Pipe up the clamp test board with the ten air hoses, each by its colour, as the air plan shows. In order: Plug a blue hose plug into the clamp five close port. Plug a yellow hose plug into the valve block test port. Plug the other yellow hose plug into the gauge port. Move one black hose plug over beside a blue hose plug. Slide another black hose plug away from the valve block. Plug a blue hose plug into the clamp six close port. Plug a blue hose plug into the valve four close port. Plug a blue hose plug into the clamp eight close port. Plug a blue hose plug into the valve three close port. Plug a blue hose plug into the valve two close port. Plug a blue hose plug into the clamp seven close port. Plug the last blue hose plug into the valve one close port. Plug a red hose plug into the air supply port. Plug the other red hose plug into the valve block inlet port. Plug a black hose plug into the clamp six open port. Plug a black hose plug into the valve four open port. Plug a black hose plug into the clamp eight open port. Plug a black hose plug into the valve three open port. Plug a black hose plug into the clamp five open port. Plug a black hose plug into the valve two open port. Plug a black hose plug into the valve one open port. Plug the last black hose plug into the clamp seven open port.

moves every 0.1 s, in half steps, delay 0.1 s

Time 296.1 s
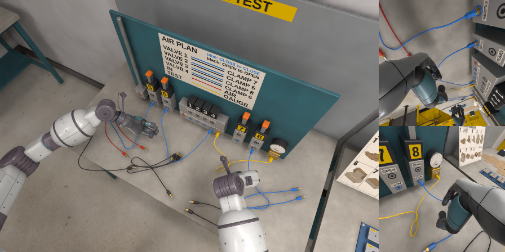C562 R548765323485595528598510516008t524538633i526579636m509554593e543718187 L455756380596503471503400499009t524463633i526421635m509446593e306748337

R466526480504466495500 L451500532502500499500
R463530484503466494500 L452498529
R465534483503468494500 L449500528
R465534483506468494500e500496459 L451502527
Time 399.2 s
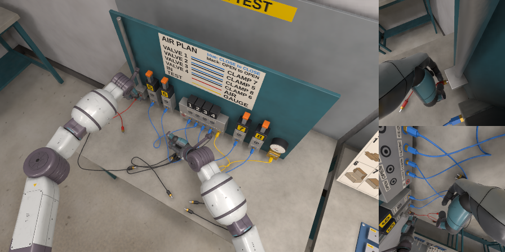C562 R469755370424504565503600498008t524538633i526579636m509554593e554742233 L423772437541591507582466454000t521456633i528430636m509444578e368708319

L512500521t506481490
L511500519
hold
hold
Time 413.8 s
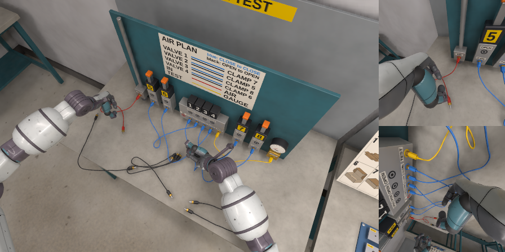C562 R492755359424504565503600498008t524538633i526579636m509554593e569743217 L402757406531594489513484402009t524462633i526421635m509446592e315702295

R530500488 L498508492505534497500
R530498488 L499508494505534497500
R528504484 L499514494503534498500
R529500486 L501512497504534495500
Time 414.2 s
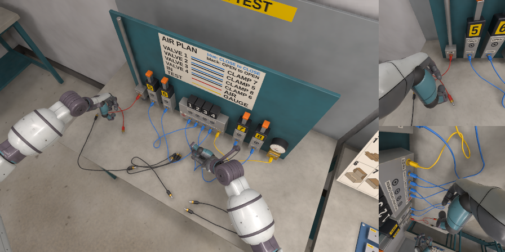C562 R498755356424504565503600498008t524538633i526579636m509554593e571743213 L402758404530594485489488401009t524462633i526421635m509446592e314702294

R529498486 L502514495503534498500
R526498485 L502514495503532498500
R525498484e520498482 L503512494505534497500
R527500483 L503514496505534497500e507508508
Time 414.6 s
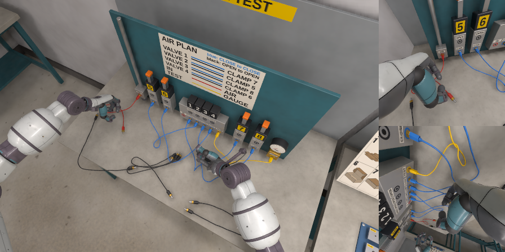C562 R503754353424504565503600498008t524538633i526579636m509554593e574742209 L402761403527595481466491406009t524462633i526421635m509446592e314704294

R530500483 L503514498503534498500
R530496483 L503510501503534498500
R530498483 L501518497503534498500
R525500484 L499518498503534498500
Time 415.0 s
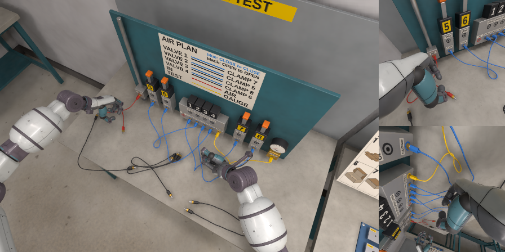C562 R509754349424504565503600498008t524538633i526579636m509554593e577743205 L403764403523595478444495417009t524462633i526421635m509446592e317706296

R528500484 L498518501503534498500
R530500483 L501520502503534496500
R532502484e512494477 L504520503501534497500
R531502485 L506522503501534497500
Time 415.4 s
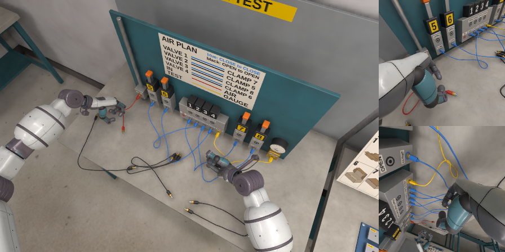C562 R515754346424504565503600498008t524538633i526579636m509554593e580743200 L402768403519595476426498433009t524462633i526421635m509446592e323710300

R529500486 L506522503501534497500
R527502487 L504528502499534498500
R527500487 L503530505499534498500
R528502484 L504532507501534497500
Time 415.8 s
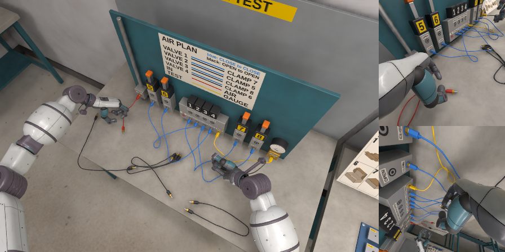C562 R521754343424504565503600498008t524538633i526579636m509554593e582742196 L403772403515595472412500453009t524462633i526421635m509446592e333714305

R524502486 L506530506501530497500
R521500488 L506524506500526500500
R517500490 L503518505500520500500
R514500492 L502512503500514500500
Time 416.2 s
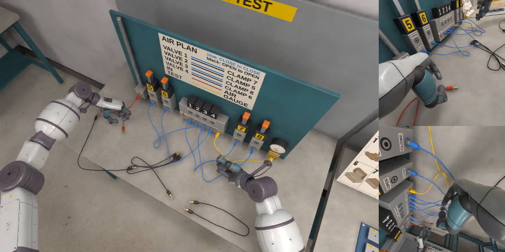C562 R526755341424504565503600498008t524538633i526579636m509554593e583742193 L404778404511595470404502472009t524462633i526421635m509446592e345717310

L501506502500508500500
hold
L500500500
hold
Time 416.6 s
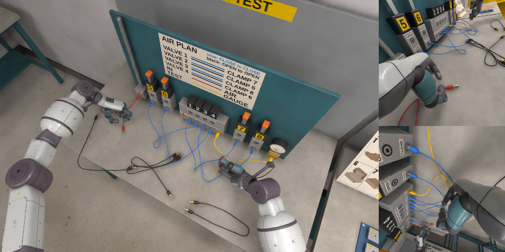C562 R527755340424504565503600498008t524538633i526579636m509554593e584742193 L404779404510595470403503477009t524462633i526421635m509446592e348718312

hold
hold
L501512490501500502500e485498494
L504524479
L504532475
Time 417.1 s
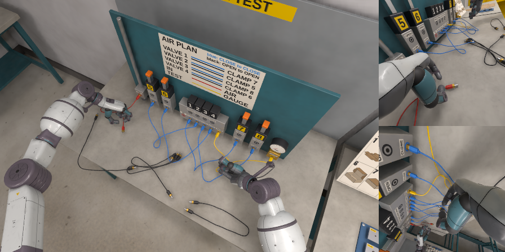C562 R527755340424504565503600498008t524538633i526579636m509554593e583742193 L404782402509595470403502477009t524462633i526421635m509446592e345718310

L502532476
L501528486
L503526494
L503520501
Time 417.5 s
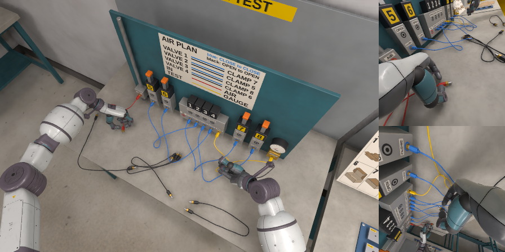C562 R527755340424504565503600498008t524538633i526579636m509554593e583742193 L405787399509595470403502477009t524462633i526421635m509446592e342720308

L501518502
hold
hold
Lt500500501
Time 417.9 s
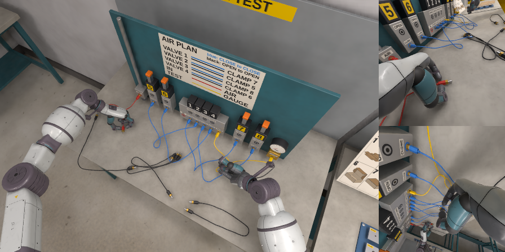C562 R527755340424504565503600498008t524538633i526579636m509554593e583742193 L405789399509595470403502477008t524462633i526421635m509446592e343721309

hold
Lt500499501i500502500
Lt500496501i501505500
Li501505500
Li501505500
Lt500497500i501505500
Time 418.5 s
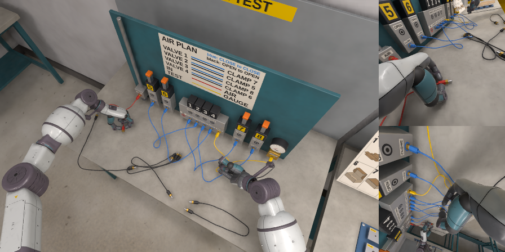C562 R527755340424504565503600498008t524538633i526579636m509554593e583742193 L405789399509595470403502477002t524459633i527426636m509446592e343721309

Li500505500
Lt500501499i500501499
Lt500499499i500502498m500500497
Lm500501496
Lt500497499i500504499
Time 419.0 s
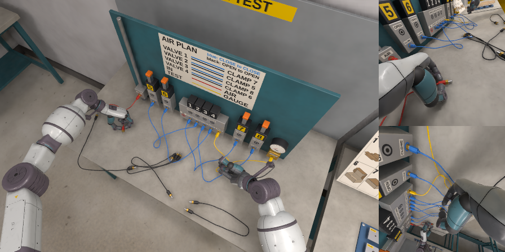C562 R527755340424504565503600498008t524538633i526579636m509554593e583742193 L405789399509595470403502477001t525459633i527428635m509446591e343721309

Lm500500496
Lm500500496
Lm500500496
Lm500500496
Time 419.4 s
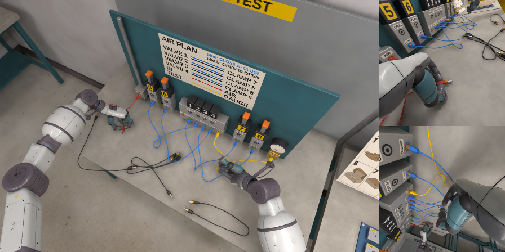C562 R527755340424504565503600498008t524538633i526579636m509554593e583742193 L405789399509595470403502477001t524459633i527429635m509446586e343721309

L500496500
L500488500
L500482500t500496499m500499498
L499480498t500497500i500502499m500499499
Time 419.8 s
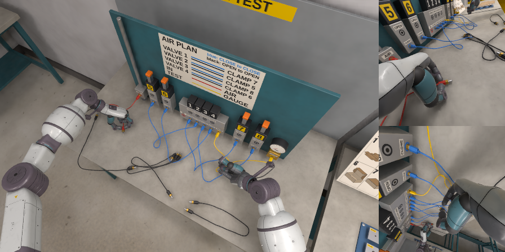C562 R527755340424504565503600498008t524538633i526579636m509554593e583742193 L405788399509595470403502477000t524458633i527430635m509446582e342721308

L499480498m500499501
L500480500m500500502
L502480499t500498499m500500503
L502480499e490484499
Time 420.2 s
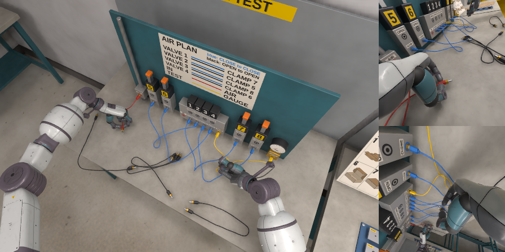C562 R527755340424504565503600498008t524538633i526579636m509554593e583742193 L405784399509595470403502477000t524458633i527430635m509445583e341719308

L502486499
hold
hold
hold
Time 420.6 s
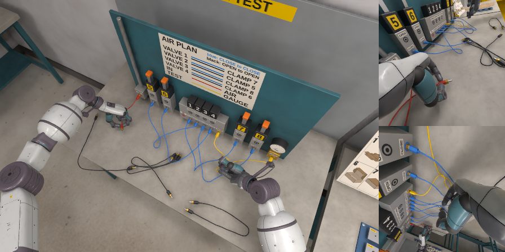C562 R527754340424504565503600498008t524538633i526579636m509554593e584742193 L405782399509595470403502477000t524458633i527430635m509445585e340717308

L502492495501492502500t500497499
L502484487499482503500t501496498i501504498m500500498
L502476478498474504500t501495498m500500497
L504472475497468504500t501494497i501506497m500500496
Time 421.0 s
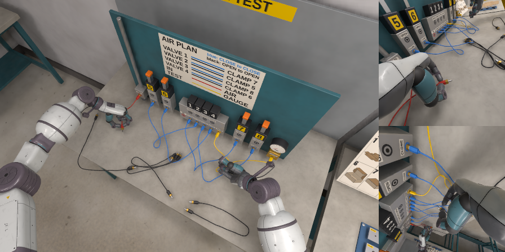C562 R527755340424504565503600498008t524538633i526579636m509554593e584742193 L406780398510595470405500469000t525457633i527430635m509445584e333716305

L508472473497466504500t500493497i501507497m500500497
L512472473497466504500t500492497i501508496m500499497
L515474473497466504500t501491496i502509495
L518472474497466504500
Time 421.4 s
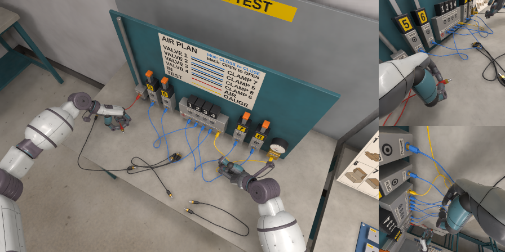C562 R527755340424504565503600498008t524538633i526579636m509554593e584742193 L408774392513595471415496448000t525457633i527430636m509444579e321711299

L518474476497466504500t501491496
L521474477497466504500t501490495i502511494
L521480477497466504500t500490496e473474481
L521482477498466505500
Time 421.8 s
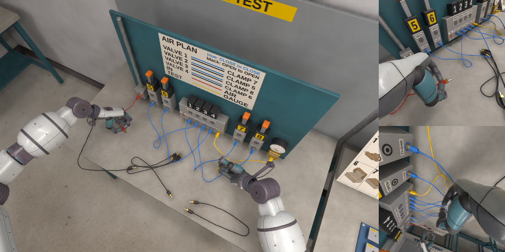C562 R527755340424504565503600498008t524538633i526579636m509554593e584742193 L412769387517595473430492429000t525456633i527430636m509444579e315707294

L522482478498466505500
L524486477496466505500
L528488480493466504500
L532490480492466502500
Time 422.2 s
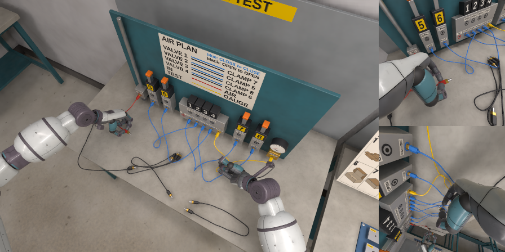C562 R527755340424504565503600498008t524538633i526579636m509554593e583742193 L416766383520595475450488414000t525456633i527430636m509444579e312704292

L535490480490466503500
L535488480490468503500
L540488482490468503500
L541490484490468503500
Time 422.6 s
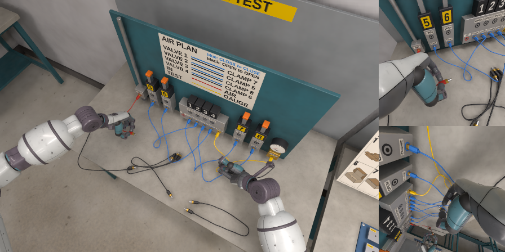C562 R527755340424504565503600498008t524538633i526579636m509554593e583742193 L424764379524594474471481406000t525456633i527430636m509444579e314703294

L543490487490466503500
L543490487490466503500e530494524
L544490484490468503500
L545490482490468503500
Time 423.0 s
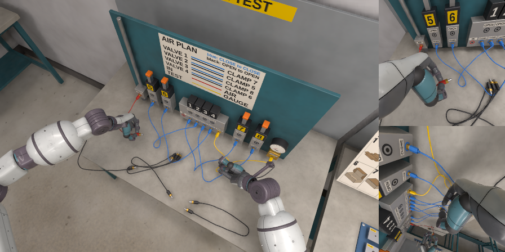C562 R527755340424504565503600498008t524538633i526579636m509554593e584742193 L432762376529592474495474403000t525456633i527430636m509444579e320703299

L546492483490468503500
L546494488490468503500
L546496492490468503500
L546498492490468503500
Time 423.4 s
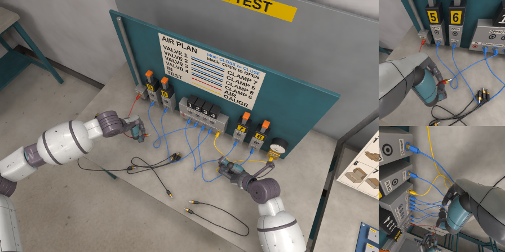C562 R527755340424504565503600498008t524538633i526579636m509554593e584742193 L442760373533591475517468407000t525456633i527430636m509444579e328703304

L543500494490468503500e551496529
L541500495490466503500
L540500498491466500500
L542504497492468498500
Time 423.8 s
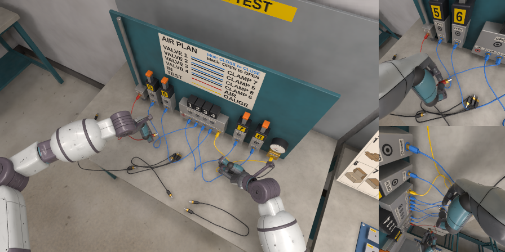C562 R527755340424504565503600498008t524538633i526579636m509554593e584742193 L451760372538590477539462416000t525456633i527430636m509444579e338703310

L539504501491468496500
L540506502491466496500
L543506503491466496500
L548506507493468495500
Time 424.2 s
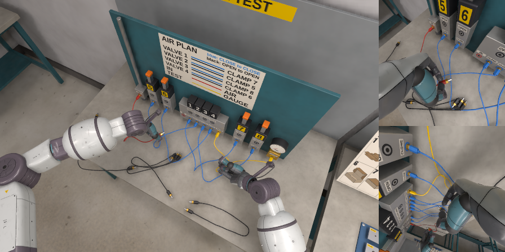C562 R527755340424504565503600498008t524538633i526579636m509554593e584742193 L459760372546587481556456430000t525456633i527430636m509444579e347705313

L549506514493468495500e555502520
L548508516492468498500
L543510524492466498500
L540514530493468495500
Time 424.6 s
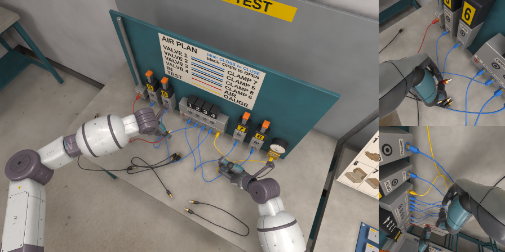C562 R527755340424504565503600498008t524538633i526579636m509554593e584742193 L469762375552585488569450447000t525456633i527430636m509444579e359707317

L537520546496476493500
L536526560500486491500
L529530564502494492500e542512506
L520530560504500491500
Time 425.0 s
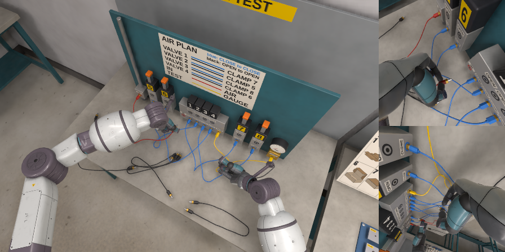C562 R527755340424504565503600498008t524538633i526579636m509554593e584742193 L477766386557582493573445460000t525456633i527430636m509444579e369710319

L512524546
L506522531504500495500
L503510517
Lt500492497
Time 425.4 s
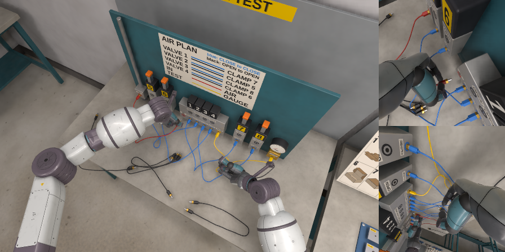C562 R527755340424504565503600498008t524538633i526579636m509554593e583742193 L480771394560579494571443459000t525456633i527430636m509444579e373712319

Lt500495498i501508496
Lt500496499i501506497
L501500502
L504502511497498502500i501506496
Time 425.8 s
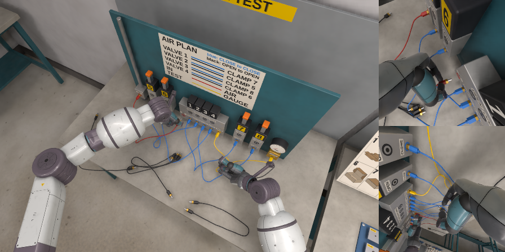C562 R527755340424504565503600498008t524538633i526579636m509554593e583742193 L480771395561579495571443458000t525457633i527430636m509444579e373712319

L508502518491498505500
L511502519
L512502516
L507502512
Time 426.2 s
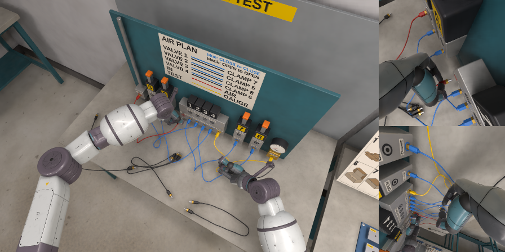C562 R527755340424504565503600498008t524538633i526579636m509554593e583742193 L482772398559580492572443461000t524457634i527430636m509444579e379712320

L503498510
L502500508
L505500509
L505500509
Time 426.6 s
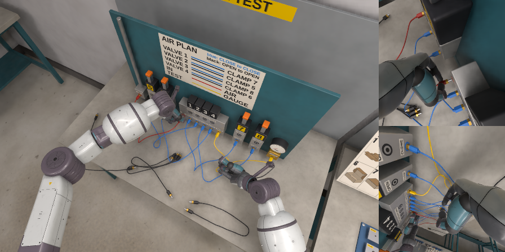C562 R527755340424504565503600498008t524538633i526579636m509554593e583742193 L482771400559580492572443461000t524457634i527430636m509444579e381712320

L505500509
L503500505
Lt500495498i501507496
Lt501494497i502508495
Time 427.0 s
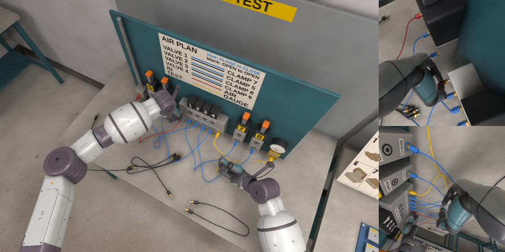C562 R527754340424504565503600498008t524538633i526579636m509554593e583742193 L483771401559580492572443461000t524457634i527430636m509444579e383712320

Lt501492497i502509495
Lt501490495i502512493
L501500502502498499500t502483491i503517489m500501501
L502500503503496498500t503481490i504519488
L502500503505496497500t503480490i504520487
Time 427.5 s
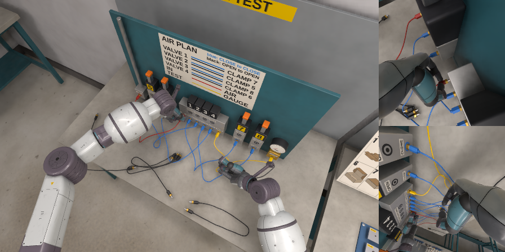C562 R527755340424504565503600498008t524538633i526579636m509554593e583742193 L483771401559580493573443461000t524456633i528430636m509445579e382712320

L503498505505496497500t504479489i504521486m500499499
L505498509e503492501
L507498512
hold
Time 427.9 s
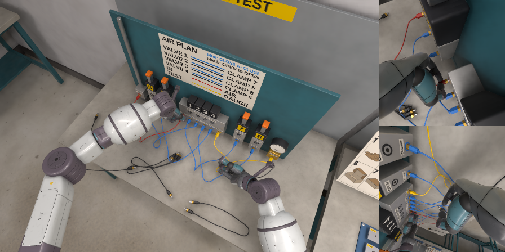C562 R527754340424504565503600498008t524538633i526579636m509554593e583742193 L484771402561580497573443461000t523455633i527430636m509444579e382711320

hold
hold
hold
L505500509
L509500511
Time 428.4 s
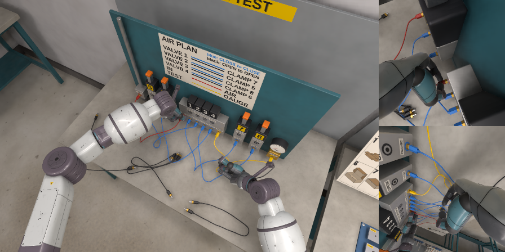C562 R527754340424504565503600498008t524538633i526579636m509554593e583742193 L484771402561579497573443462000t523455633i527430636m509444579e382711320

L510500513
L510498513
L510498513
L511498515
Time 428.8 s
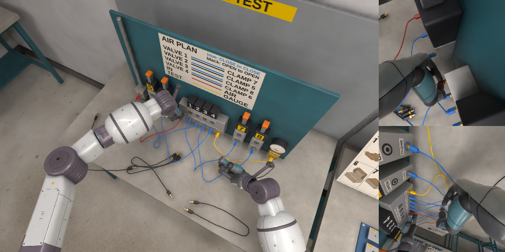C562 R527754340424504565503600498008t524538633i526579636m509554593e583742193 L485771403560580497573443462000t522455633i527430636m509444579e384711320

L511498515
hold
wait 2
L507500508
L504500503
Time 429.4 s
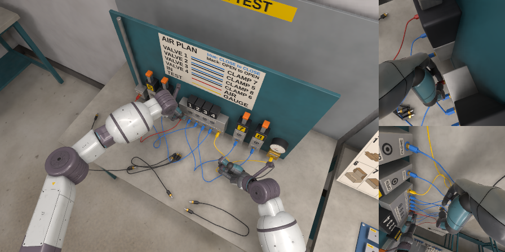C562 R527754339424504565503600498008t524538633i526579636m509554593e583742193 L485771404561580497573443462000t521455633i527429637m509444579e384711320

L501500497
L499500494
hold
hold
